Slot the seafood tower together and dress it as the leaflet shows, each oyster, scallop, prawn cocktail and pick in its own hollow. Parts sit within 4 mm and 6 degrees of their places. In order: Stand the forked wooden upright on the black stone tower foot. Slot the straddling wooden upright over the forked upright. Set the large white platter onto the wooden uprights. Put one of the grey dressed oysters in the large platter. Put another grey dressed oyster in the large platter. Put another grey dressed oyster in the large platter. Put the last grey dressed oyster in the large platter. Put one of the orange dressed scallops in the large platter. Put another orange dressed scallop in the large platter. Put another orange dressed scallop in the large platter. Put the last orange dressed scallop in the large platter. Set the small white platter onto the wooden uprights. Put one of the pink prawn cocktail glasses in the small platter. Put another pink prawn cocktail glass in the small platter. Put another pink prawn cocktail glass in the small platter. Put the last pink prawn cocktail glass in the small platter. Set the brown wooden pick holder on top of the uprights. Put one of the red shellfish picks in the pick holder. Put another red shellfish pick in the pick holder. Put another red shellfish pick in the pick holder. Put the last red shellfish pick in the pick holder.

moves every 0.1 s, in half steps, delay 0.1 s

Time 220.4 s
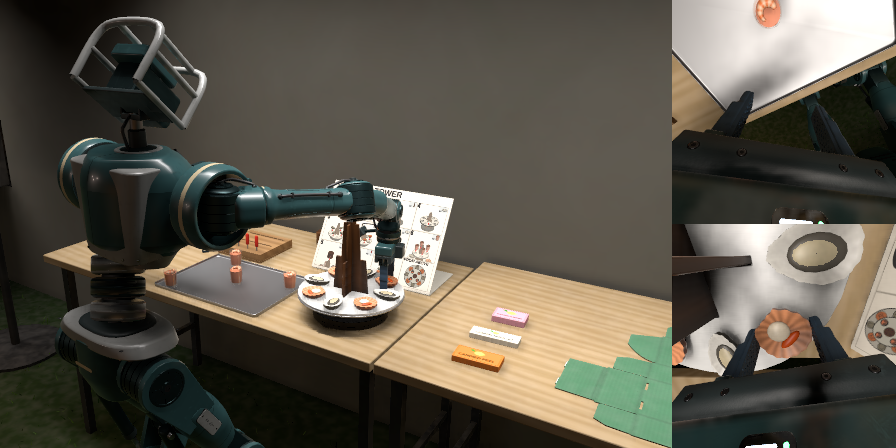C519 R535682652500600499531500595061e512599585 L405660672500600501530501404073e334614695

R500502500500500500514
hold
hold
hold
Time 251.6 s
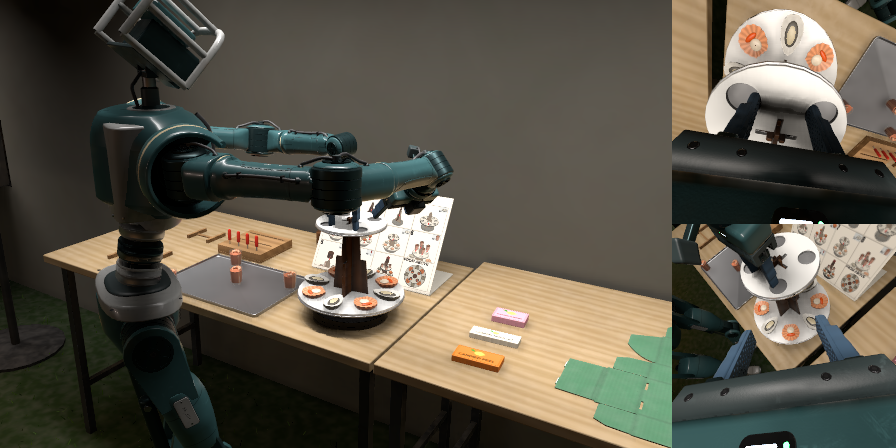C519 R532610599467565569590500544075e501569503 L506632632503600506410500544058e448583677

L500516500
L500516500
L500514500
L502514501
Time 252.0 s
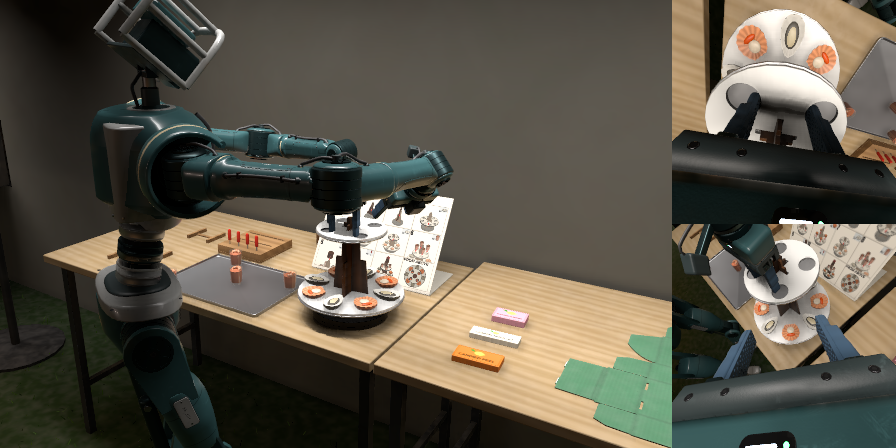C519 R532610599467565569590500544075e501569503 L506636631503600506410500544058e448586677

L502512501
L500512500
L500508500
L500504500
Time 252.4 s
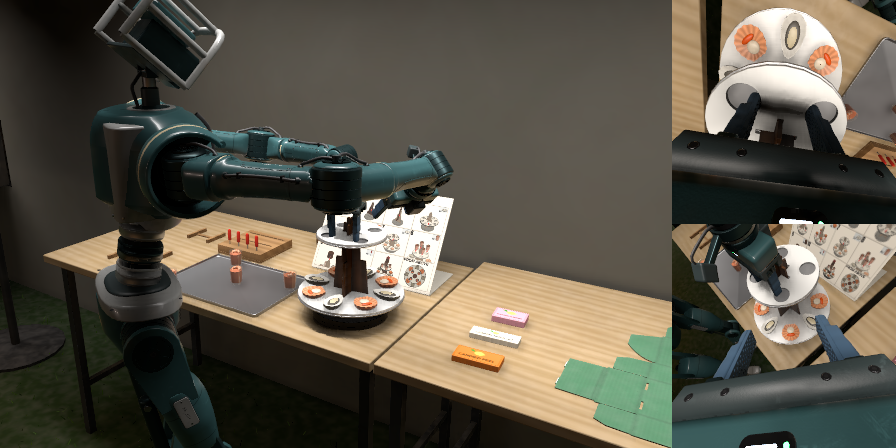C519 R532610599467565569590500544075e501569503 L506640632503600506410500544058e447587677

hold
hold
hold
L500502500
L498506499
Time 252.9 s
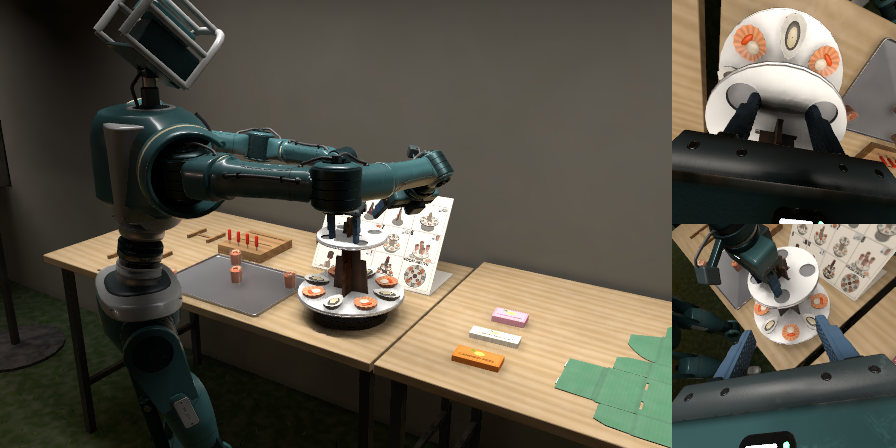C519 R532610599467565569590500544075e501569503 L506640632503600506410500544058e447588677

L498510499
L500512500
L500514503
L500514503
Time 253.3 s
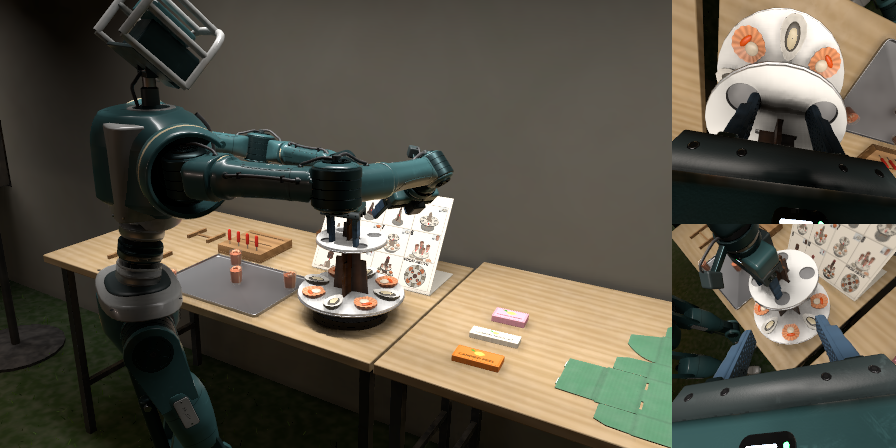C519 R532610599467565569590500544075e501569503 L506643632503600506410500544058e447589677

L500514503
L500514500
L500514500
L500514500
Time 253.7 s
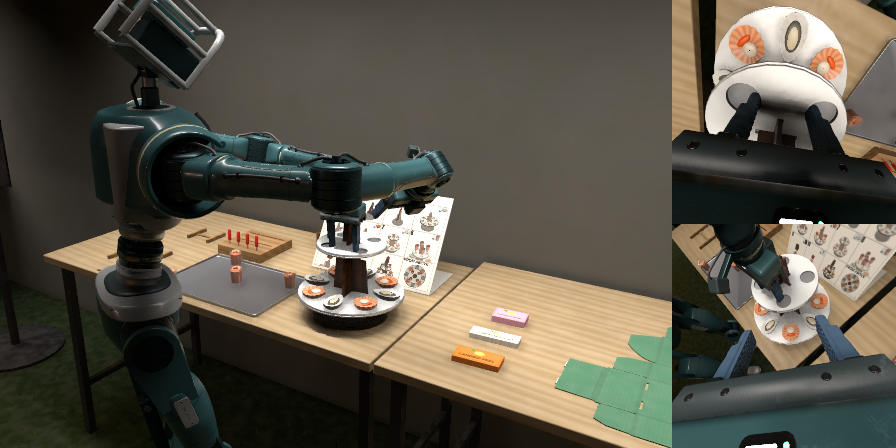C519 R532610599467565569590500544075e501569503 L506647632503600506410500544058e447591676

L499512502
L497510500
L497510500
L500510500
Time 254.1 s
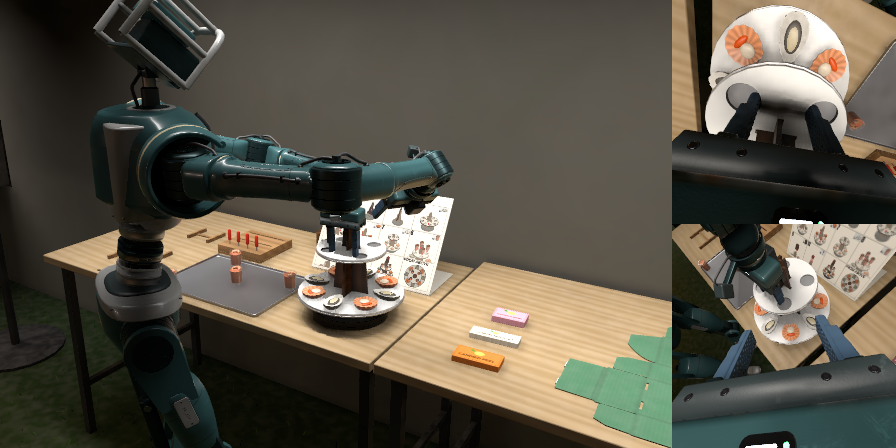C519 R532610599467565569590500544075e501569503 L506650632503600506410500544058e446592676

L500508500
L498506499
hold
hold
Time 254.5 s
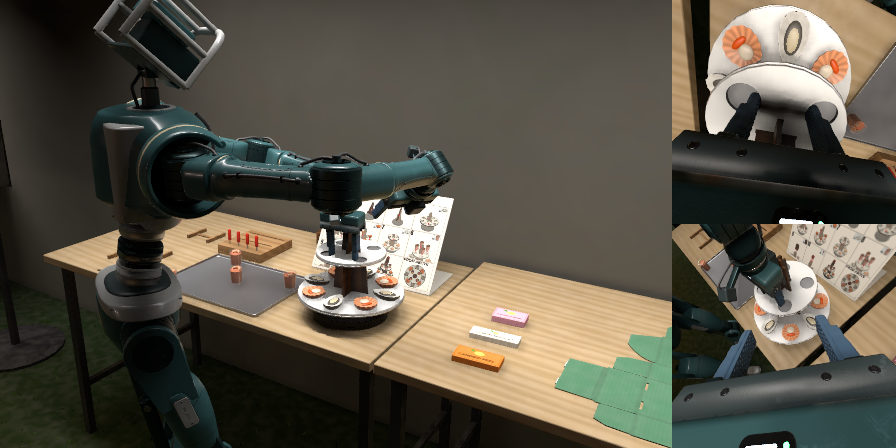C519 R532610599467565569590500544075e501569503 L506652632503600506410500544058e446594676

L500496500
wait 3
L500498500
L502500501
L502504501
L502506501
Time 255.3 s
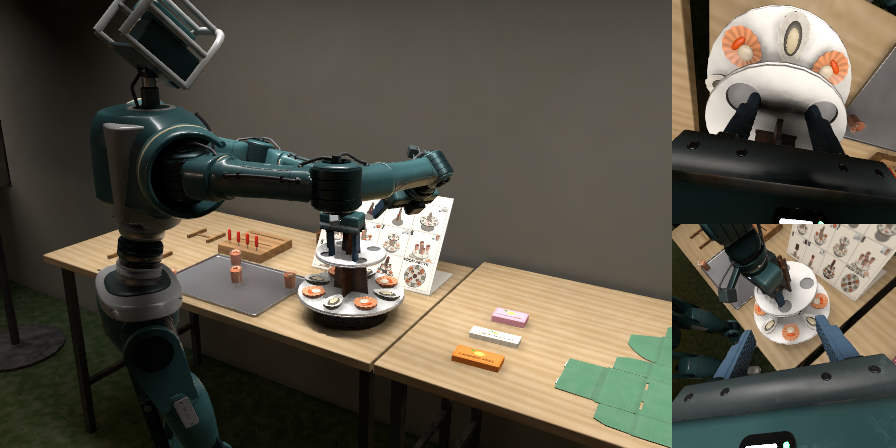C519 R532610599467565569590500544075e501569503 L506653632503600506410500544058e446594676

L499506502
L499506502
L499506502
L502502501
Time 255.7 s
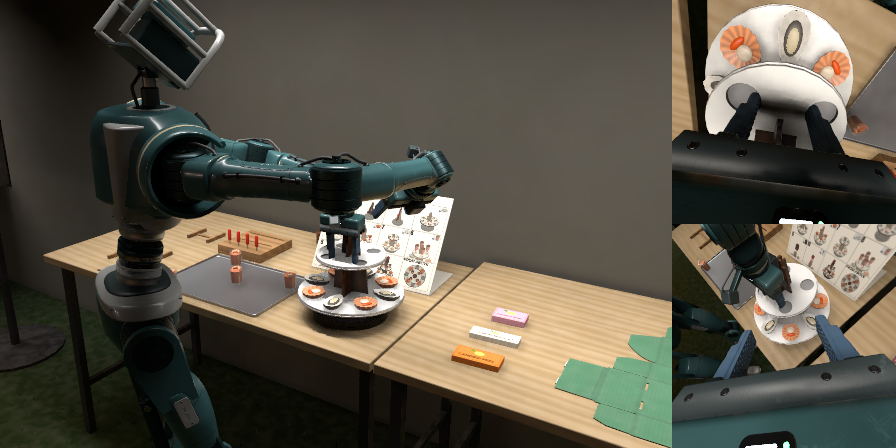C519 R532610599467565569590500544075e501569503 L506655632503600506410500544058e446595676

Le500494503
hold
hold
L502502501500500500519
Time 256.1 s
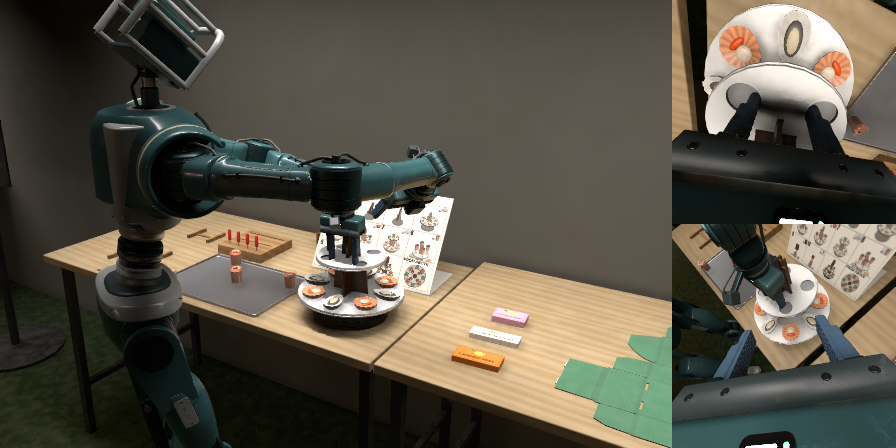C519 R532610599467565569590500544075e501569503 L506655632503600506410500544058e446595675

hold
L499502502
hold
hold
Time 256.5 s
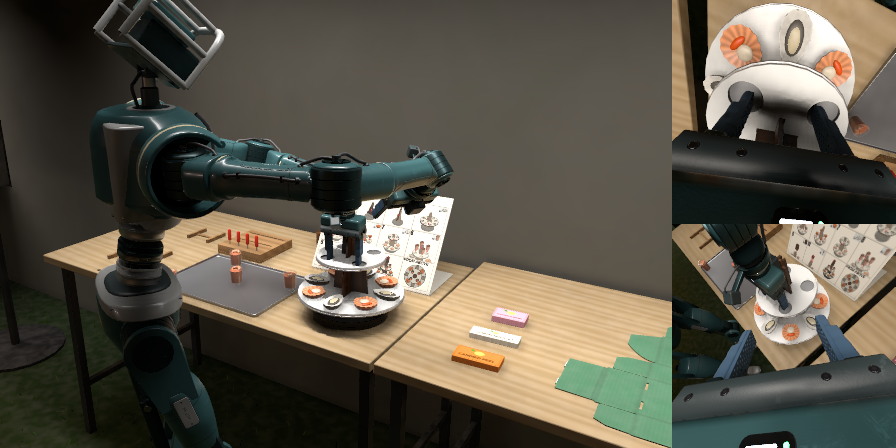C519 R532610599467565569590500544075e501569503 L506655632503600506410500544077e446595675

hold
hold
hold
L498486496
L494468491
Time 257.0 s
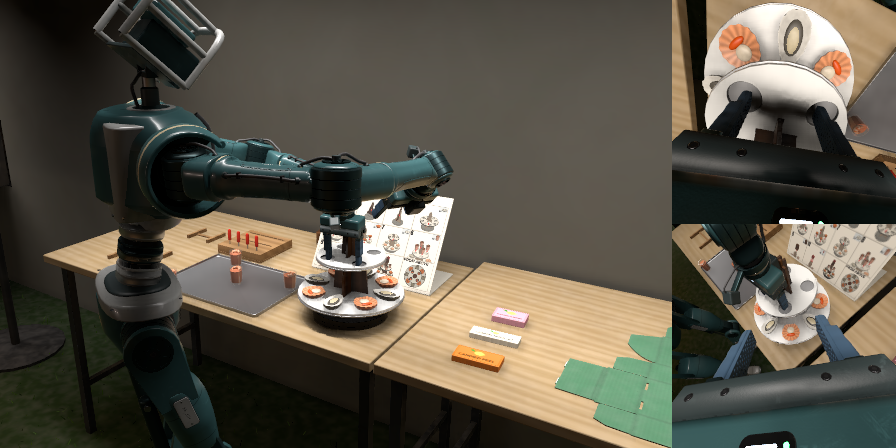C519 R532610599467565569590500544075e501569503 L506655632503600506410500544077e446595676

L491450489
L481442492500500500491e500470517
L453454508
L423472529497498500489
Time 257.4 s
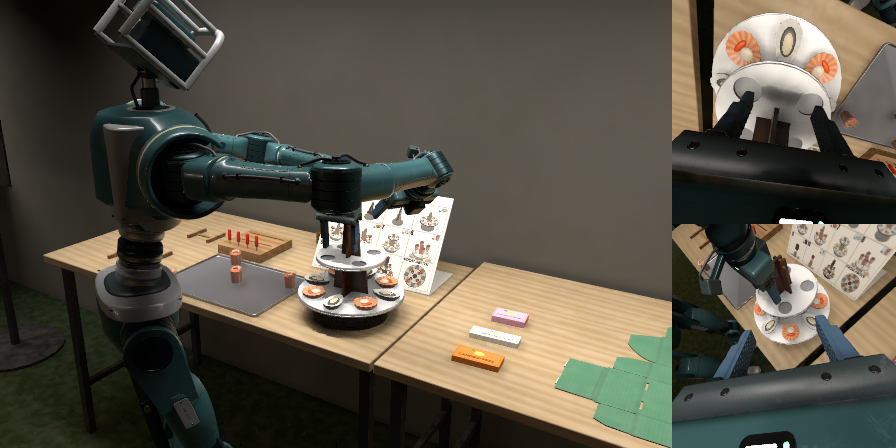C519 R532610599467565569590500544075e501569503 L502644630504600506410501544068e446590678

L411486542496496502500
L414500549
L426514560499498502500
L436524570499498502500
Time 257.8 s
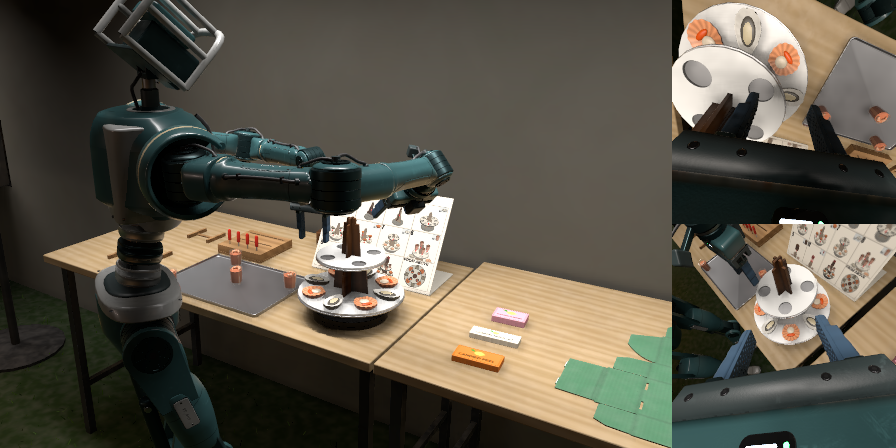C519 R532609599467565569590500544075e501569503 L484642640503600505410501543061e435590692

L440528578498498503500
L441528583
L444528583499498502500
L444528578e412492541
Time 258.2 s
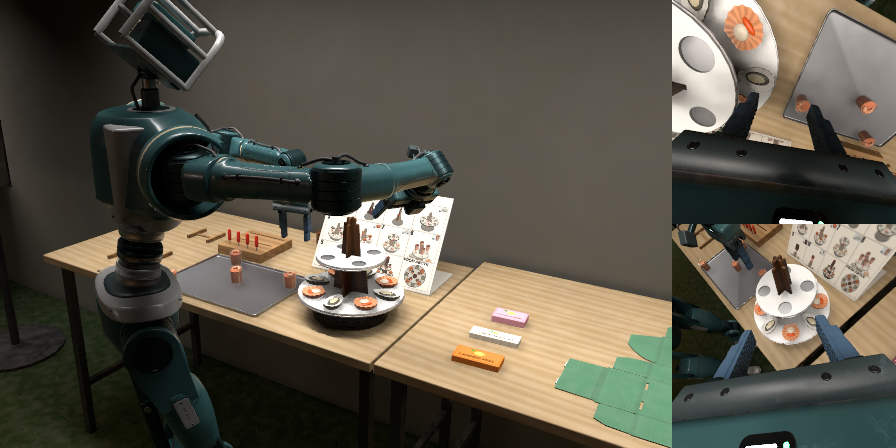C519 R532610599467565569590500544075e501569503 L471648657502600503409501542061e418592705

L443528577497498500500
L441526576
L440526575499498502500
L441526573
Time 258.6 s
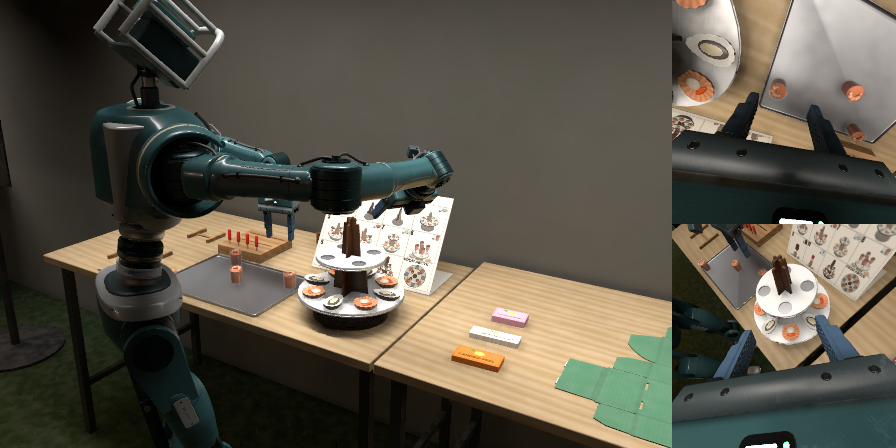C519 R532610599467565569590500544075e501569503 L459654674502600502409501540061e398590713

L441530573
L440530575
L441528576499498502500
L445526574
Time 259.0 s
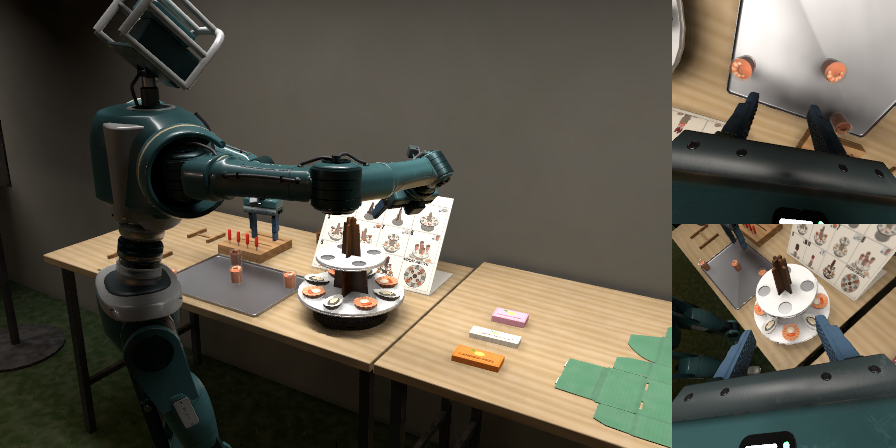C519 R532610599467565569590500544075e501569503 L446660690501600501408501540061e380587716

L446528572
L445528574
L442528574
L443528573
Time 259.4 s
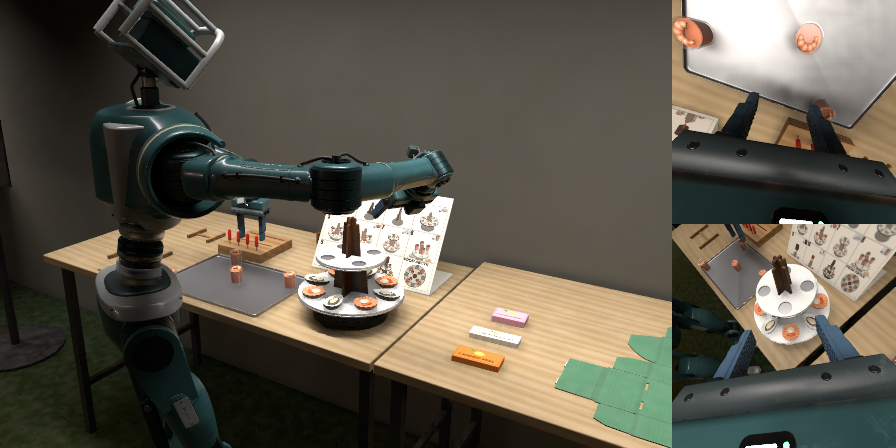C519 R532610599467565569590500544075e501568503 L434666707501600501408500539061e366583715

L446530569499498502500
L450536563
L462540547500500500500
L474540530
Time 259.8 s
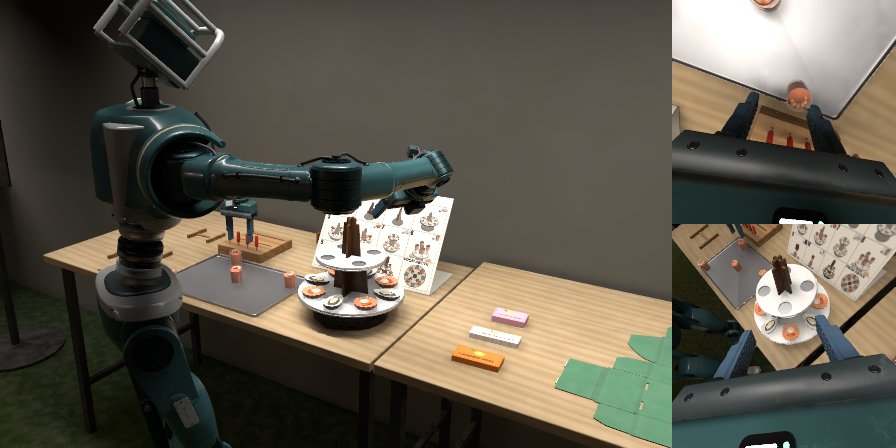C519 R532610599467565569590500544075e501568503 L423674721500600500408500539061e359580714

L484536518
L490526510
L494514505
hold
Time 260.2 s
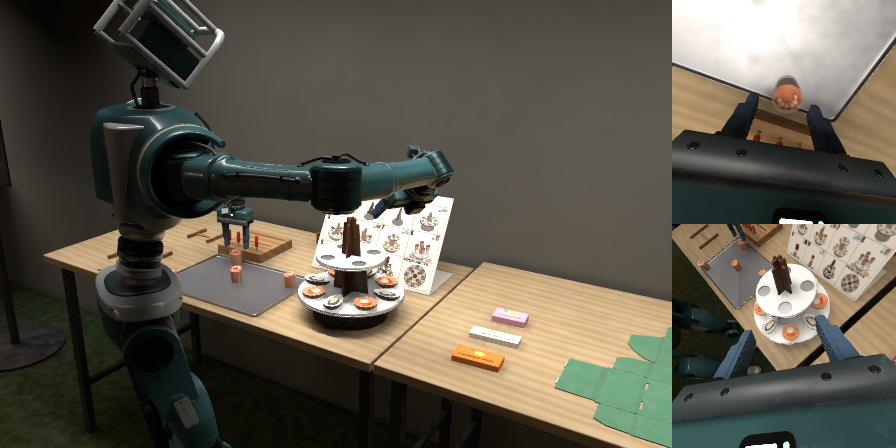C519 R532610599467565569590500544075e501568503 L419681725500600500408500539061e359582714

hold
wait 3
L503498500
hold
hold
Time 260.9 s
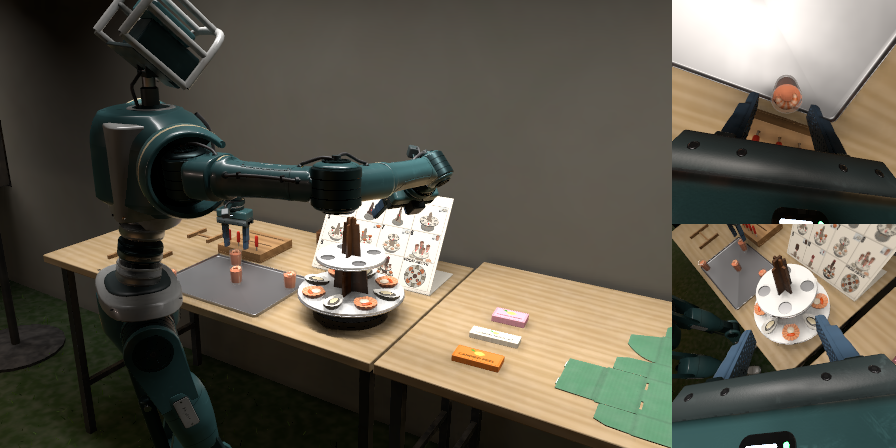C519 R532610599467565569590500544075e501568503 L420680725500600500408500539061e359582714

hold
L500506500
L500512500
L498520499
L498524499
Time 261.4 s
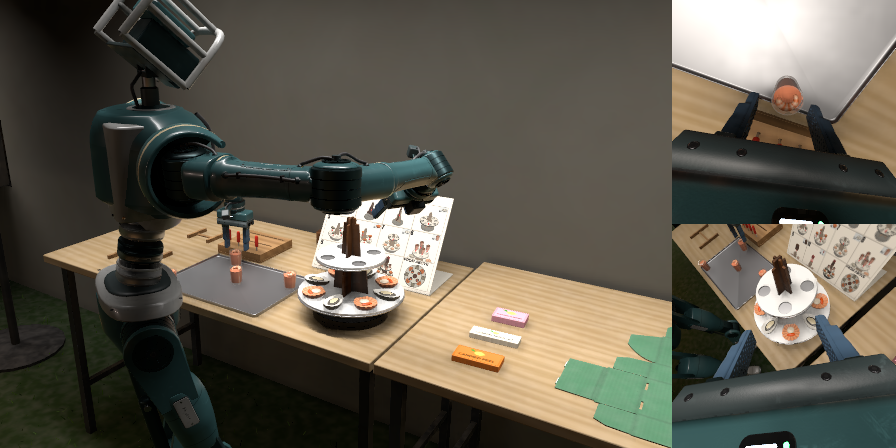C519 R532610599467565569590500544075e501568503 L420682725500600500408500539061e360582714

L498526499
L497526498
L498524499
L497522500
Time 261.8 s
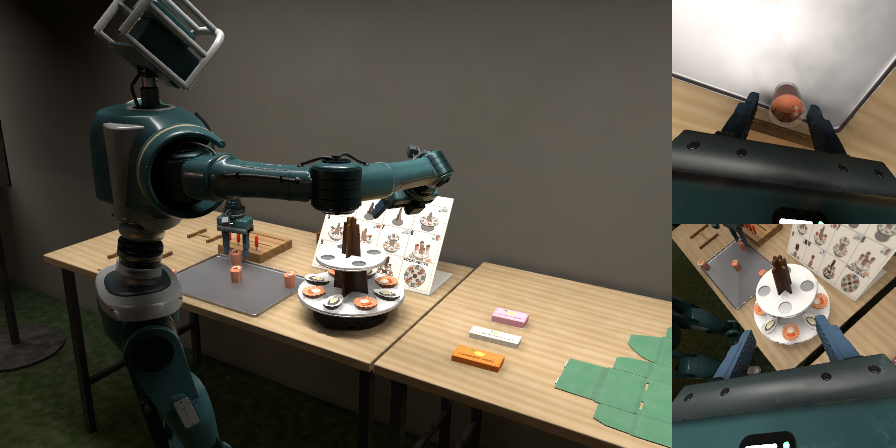C519 R532610599467565569590500544075e501568503 L419688724500600500408500539061e362585714

L498518499
L498512499
hold
hold
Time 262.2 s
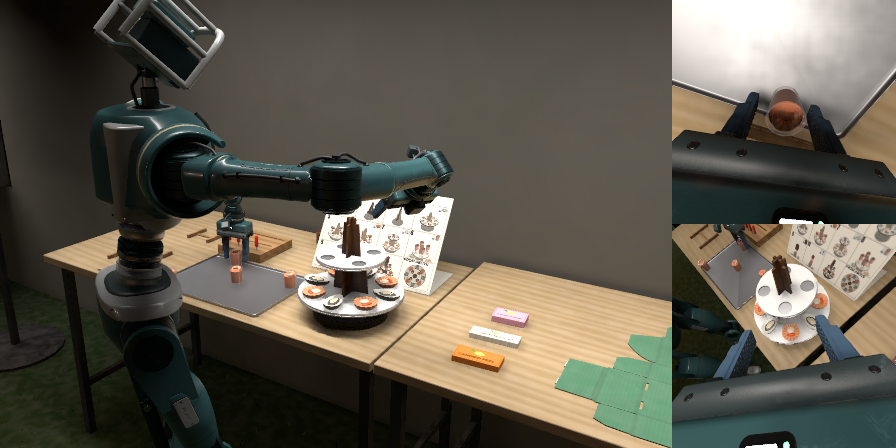C519 R532610599467565569590500544075e501568503 L419691724500600500408500539061e363587714

hold
L500500500498500499497
hold
L500500500500500500497
hold
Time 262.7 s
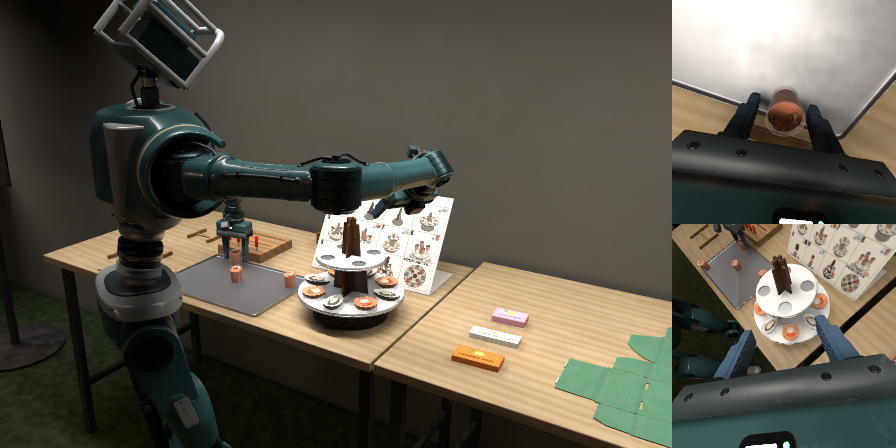C519 R532610599467565569590500544075e501568503 L419691724501600500408501539055e363587714

L500500500500500500497
L500500500
L500500500500500500497
hold
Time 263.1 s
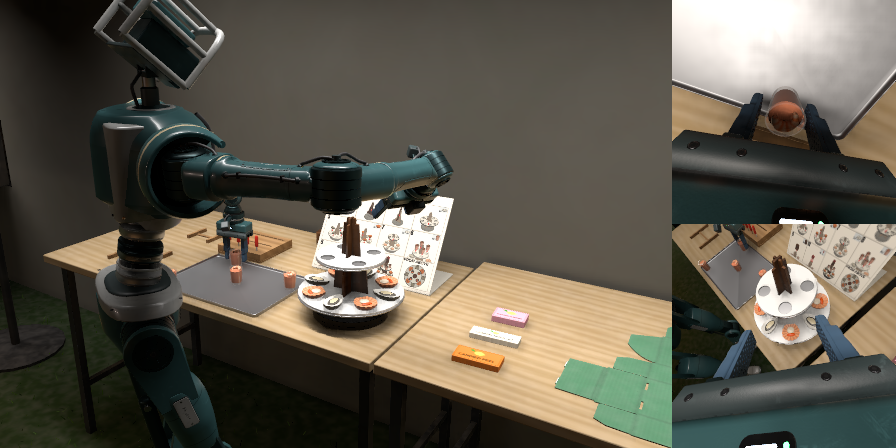C519 R532610599467565569590500544075e501568503 L419691724501600500408501539049e363587714

L500500500500500500497
hold
L500500500500500500497
hold
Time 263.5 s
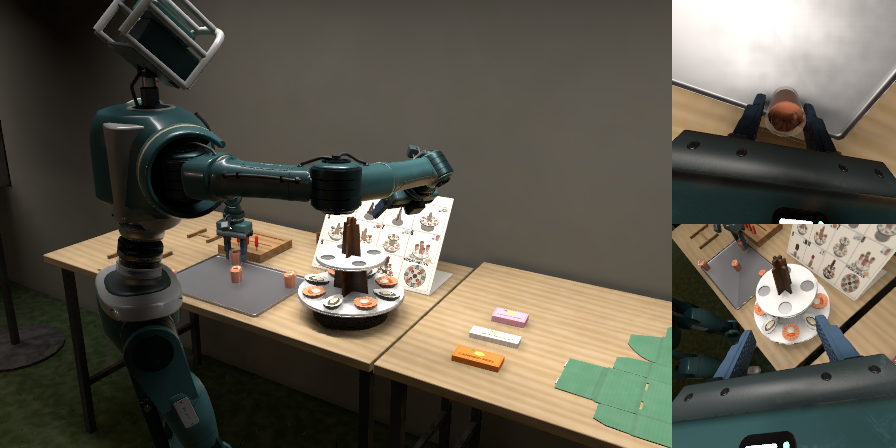C519 R532610599467565569590500544075e501568503 L419691724501600500408501539043e363587714

L500500500500500500497
hold
L500500500500500500497
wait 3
L500484500
L502468501
L500448503
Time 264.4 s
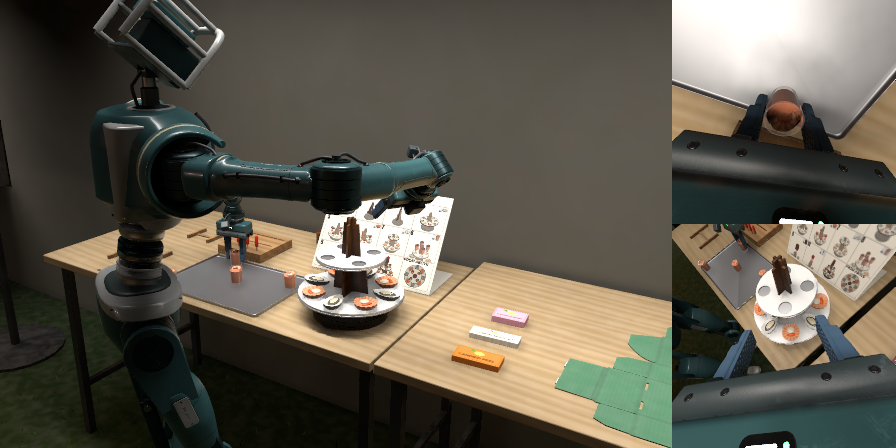C519 R532610599467565569590500544075e501568503 L419690724501600500408501539041e363586714

L502434501
L510430497
L523434492500502500500
L543444481499508502500
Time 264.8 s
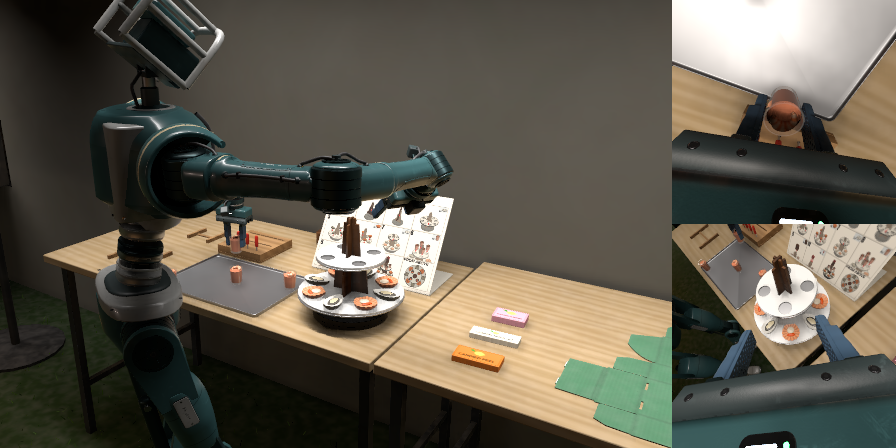C519 R532609599467565569590500544075e501568503 L420677724501600500408501539041e358581713

L562454471499510502500
L575462463500512500500e546512511
L578464460500512500500
L577466461500510500500
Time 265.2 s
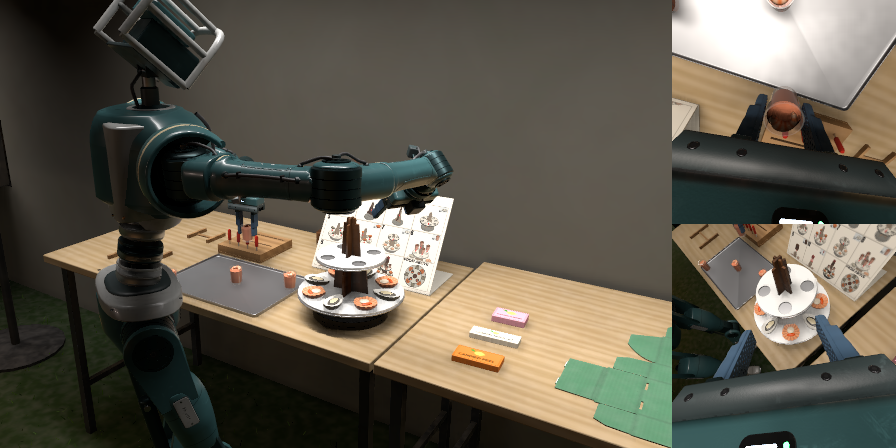C519 R532609599467565569590500544075e501568503 L432666718500600500411500545041e363581715

L577468461500510500500
L578464462500512500500e564510506
L575466463500512500500
L578466462498510499500
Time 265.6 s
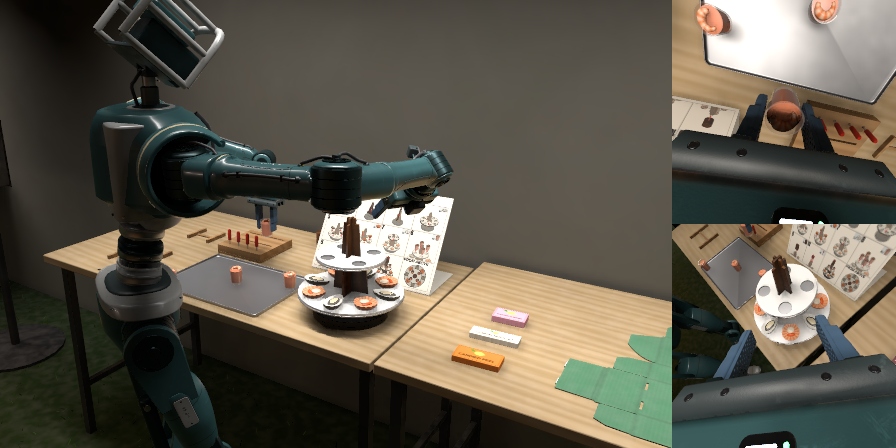C519 R532610599467565569590500544075e501568503 L449659710500600500415500552041e376585716

L578468462498510499500
L572472465500512500500
L565474463500512500500
L563478464501510498500
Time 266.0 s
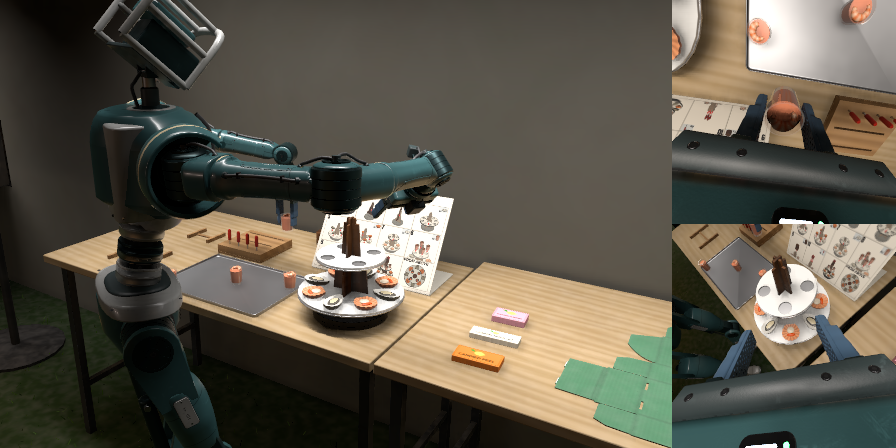C519 R532609599467565569590500544075e501569503 L465652702500600499420501559041e392586715

L564480465501510498500e566496486
L565480463500510500500
L567478461500510500500
L567476461501512498500
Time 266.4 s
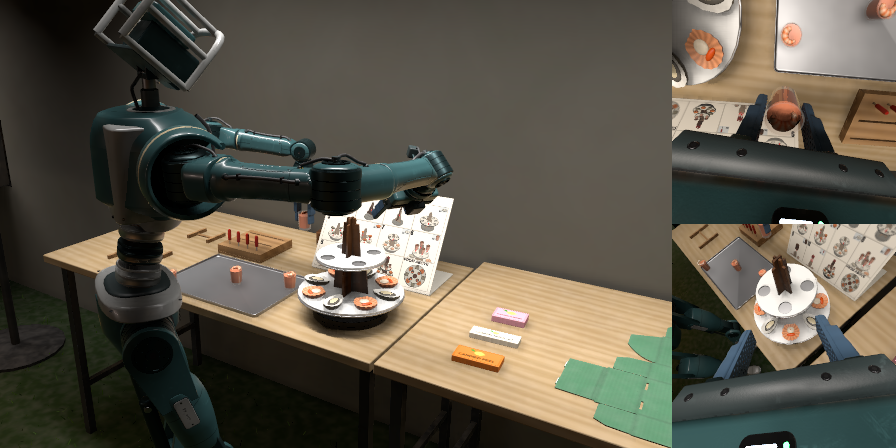C519 R532610599467565569590500543075e501569503 L479648694500600499424500565041e406586712

L567478461500512500500
L567478461500510500500
L567476461500510500500
L565476460501510498500
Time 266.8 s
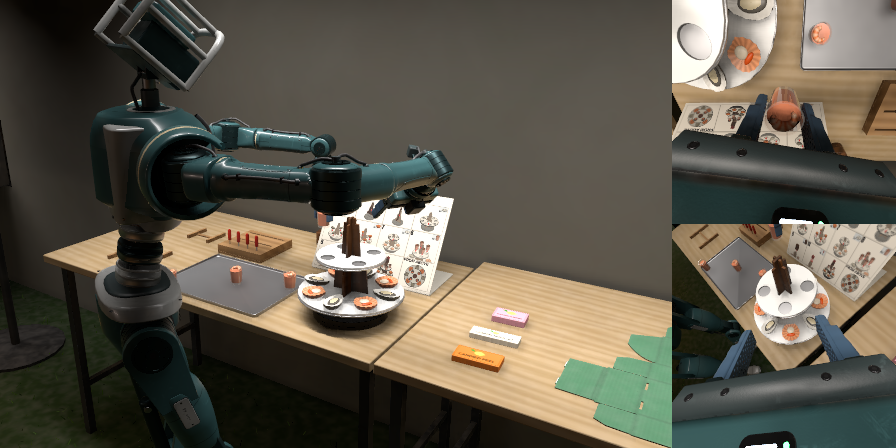C519 R532609599467565569590500543075e501569503 L493643685500600500430500571041e421586705

L562478458501510498500
L556484456500510500500
L551488455500510500500e550486454
L546494459501508498500
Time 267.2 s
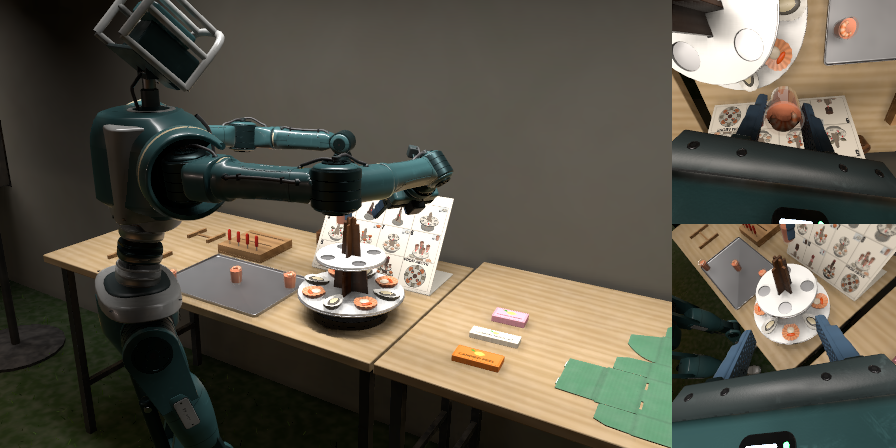C519 R532610599467565569590500544075e501569503 L507639676500600500436500577041e434584695

L541500460501506498500
L536502459500504500500
L533502460500504500500
L535502458498506499500
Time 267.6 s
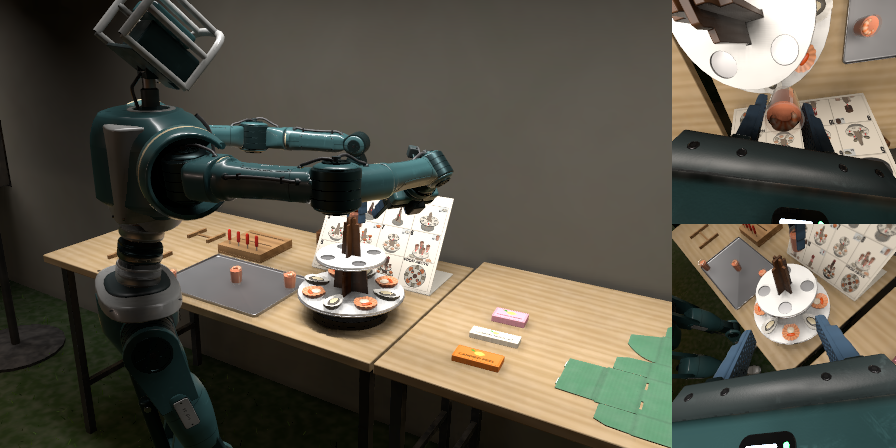C519 R532610599467565569590500544075e501569503 L516638667500600500440500580041e443582685

L536502457500506497500
L533504457501504498500
L529504459500504500500
L521506463
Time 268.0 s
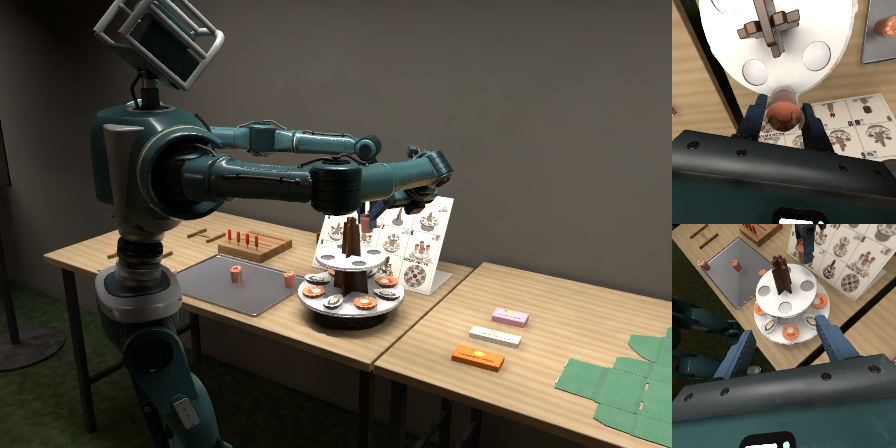C519 R532610599467565569590500544075e501569503 L523639658500600500443500582041e450582674

L512508466
L505510472
L505508476
L504508481
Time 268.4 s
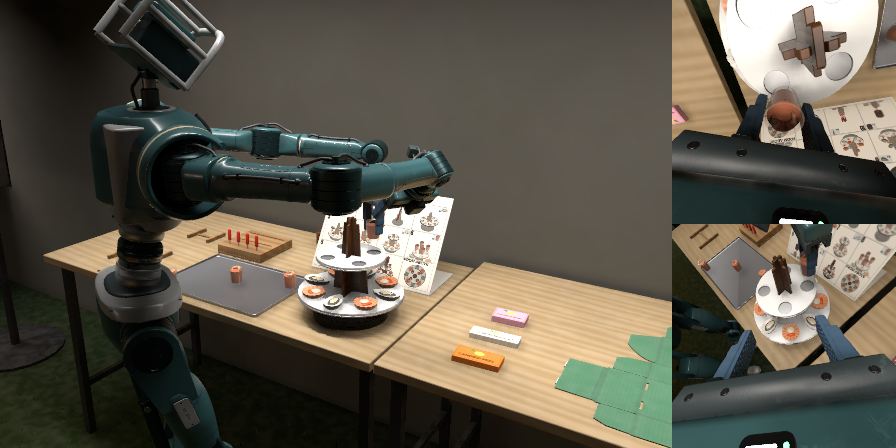C519 R532610599467565569590500544075e501569503 L526641650500600499444501583041e453583667

L502506484
hold
hold
hold
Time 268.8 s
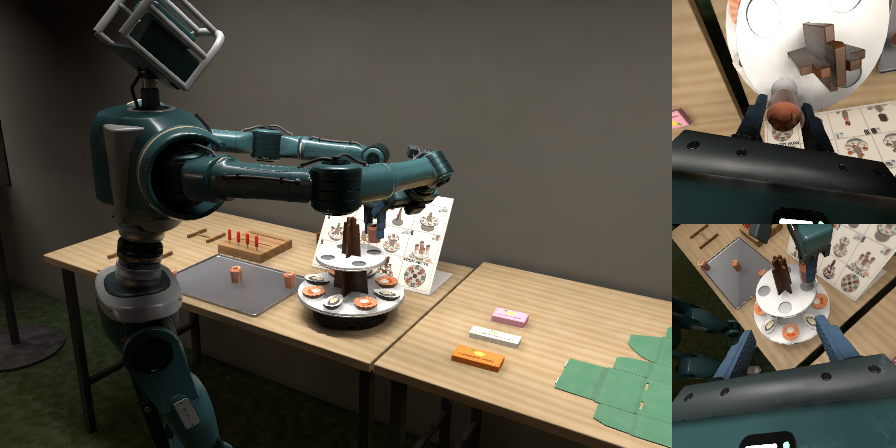C519 R532610599467565569590500544075e501569503 L527642647500600499444501583041e454584665

L500504500
L502508501
L502512501
L502514501
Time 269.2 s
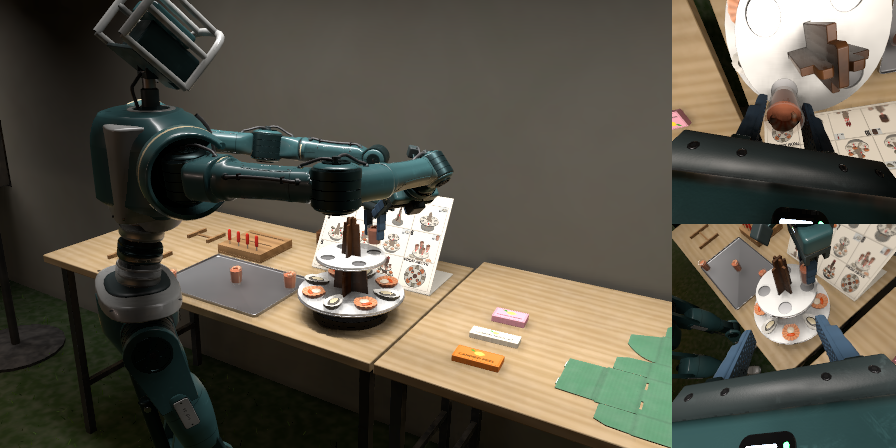C519 R532610599467565569590500544075e501569503 L527643647500600499444501583041e454584664

L500514500
L500514500
L500512500
L500510500
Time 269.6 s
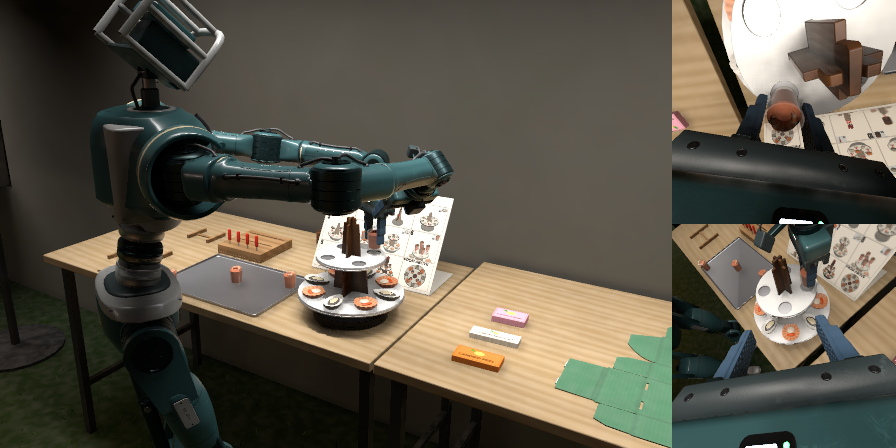C519 R532610599467565569590500544075e501569503 L527647647500600499444501583041e454586663

hold
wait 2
L500500500
L498500499
L497502498
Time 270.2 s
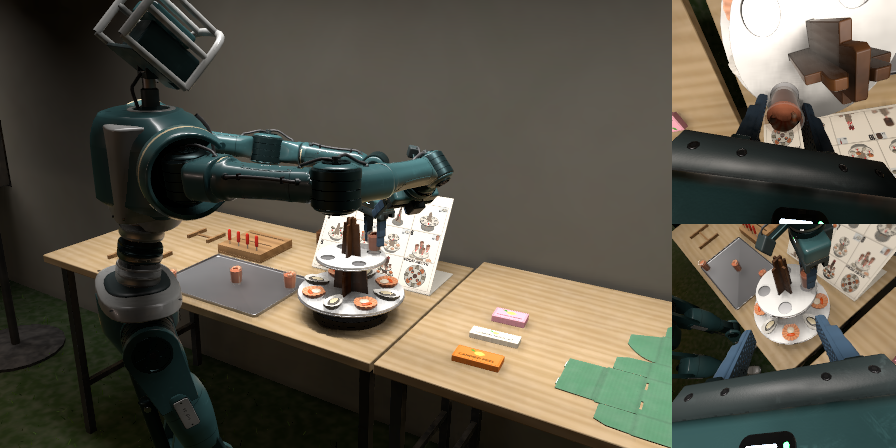C519 R532610599467565569590500544075e501569503 L527648647500600499444501583041e454586663

L497504498
L498506499
L500506500
L500504500
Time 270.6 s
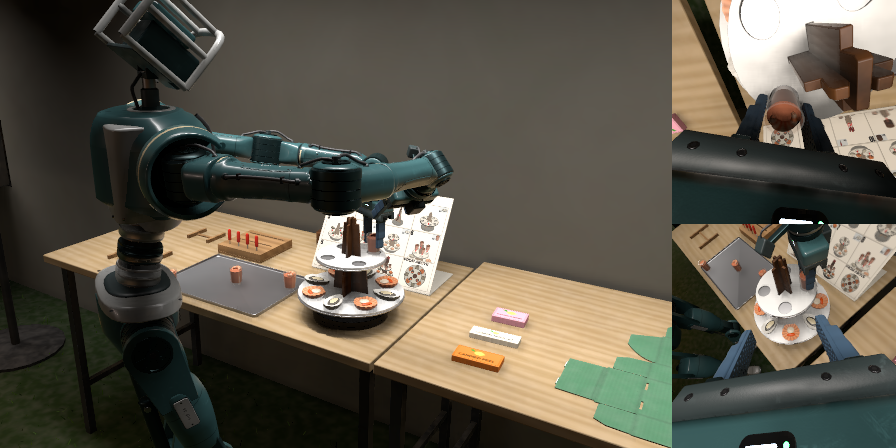C519 R532610599467565569590500544075e501569503 L527649647500600499444501583041e453587664

L500504500
hold
hold
hold
L500498500502500501516
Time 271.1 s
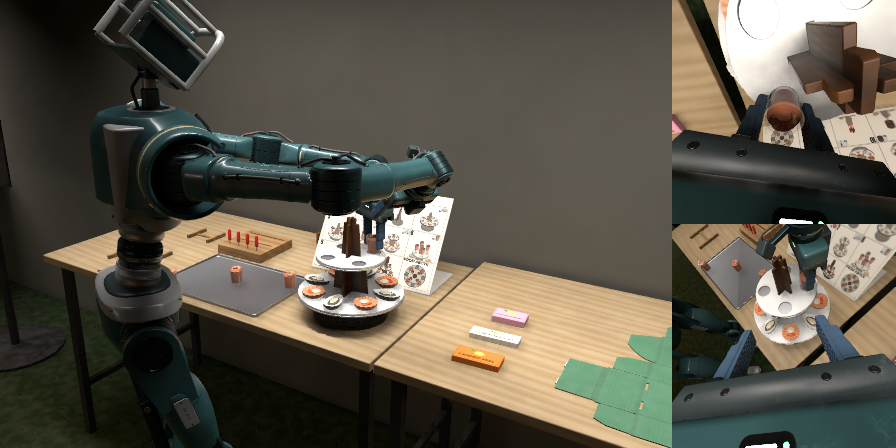C519 R532610599467565569590500544075e501569503 L527650647500600499444501583041e453588663

hold
L500500500500500500500
hold
hold
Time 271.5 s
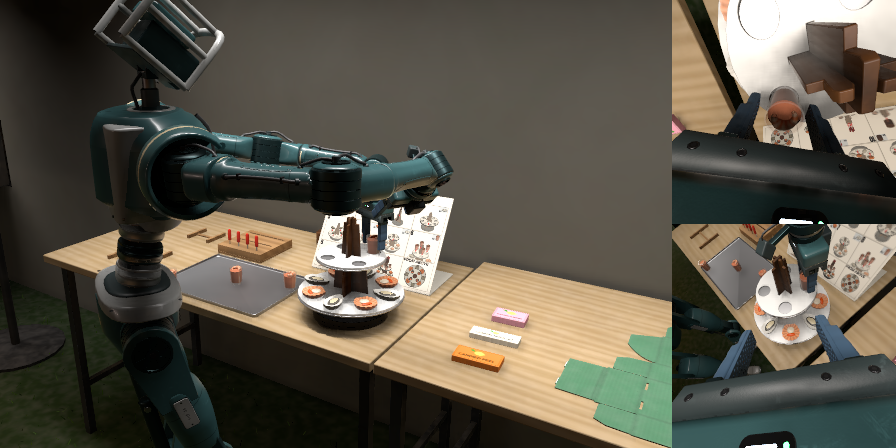C519 R532610599467565569590500544075e501569503 L527650647500600500444500583057e454587663

hold
L500484500
L499466502e501476513
L498448506
L494440515500500500504
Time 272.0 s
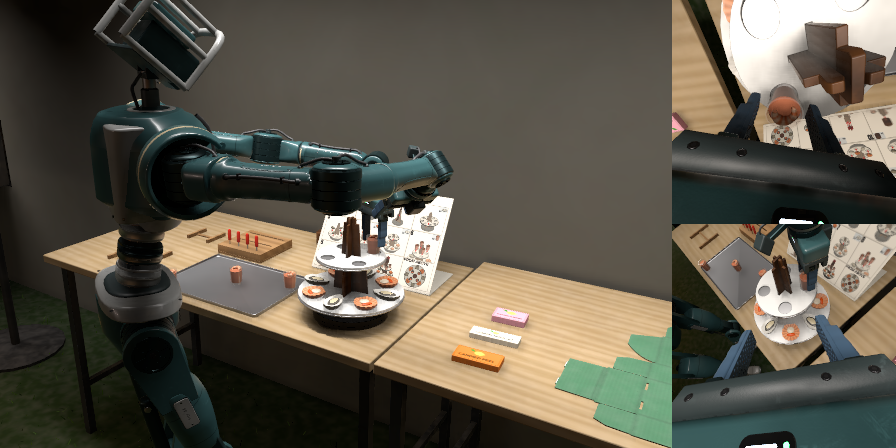C519 R532610599467565569590500544075e501569503 L527646647500600500444500583057e454585664

L478454541
L463474569
L451490586
L444498585
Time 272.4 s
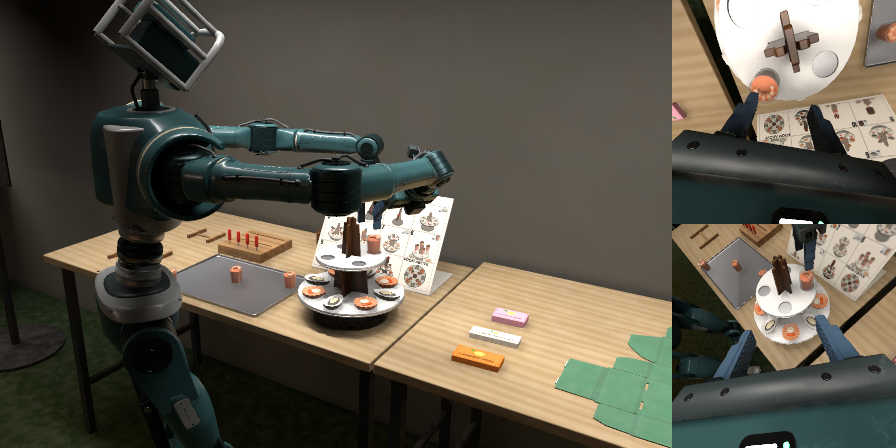C519 R532610599467565569590500544075e501569503 L522636656500600500444500583061e449581675

L431506576
L420514564e428506581
L412520548
L408524533
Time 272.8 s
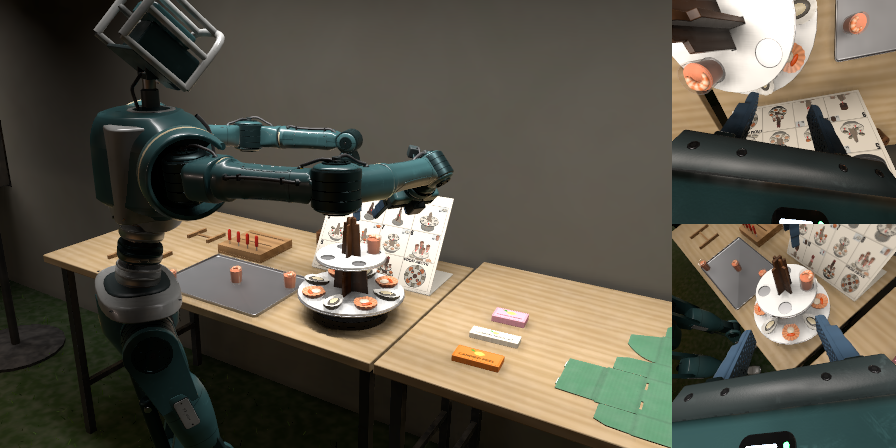C519 R532610599467565569590500544075e501569503 L508637672501600500444500583061e436583694

L408524526
L407522527500498500500
L406522529
L403524529
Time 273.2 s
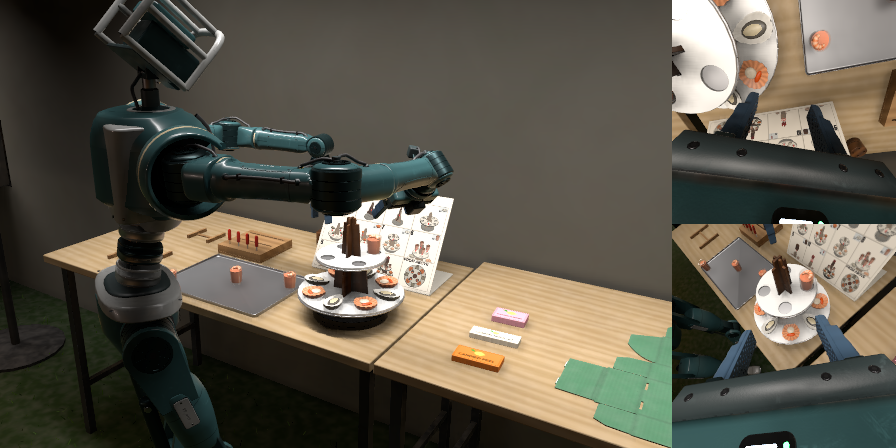C519 R532610599467565569590500544075e501569503 L488642679501600500443501582061e417585707

L403526527
L404528525
L405530523e410492520
L407530524
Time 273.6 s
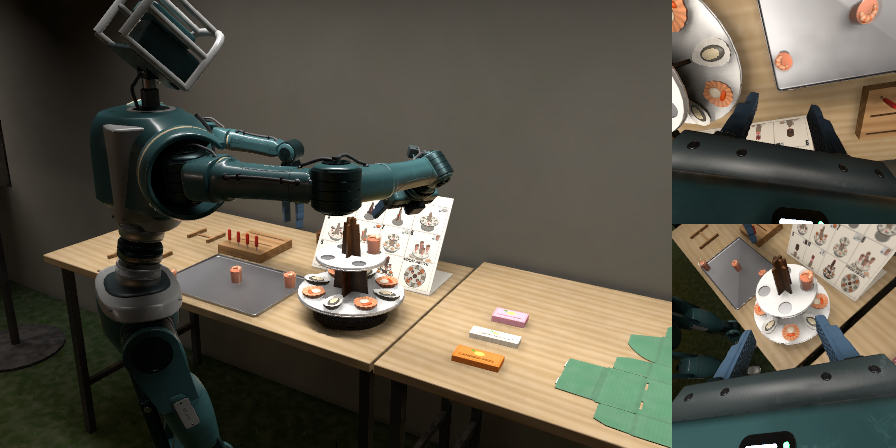C519 R532610599467565569590500544075e501569503 L467648686501600500443501582061e397586715

L405528523
L405526521
L400522513
L399522504
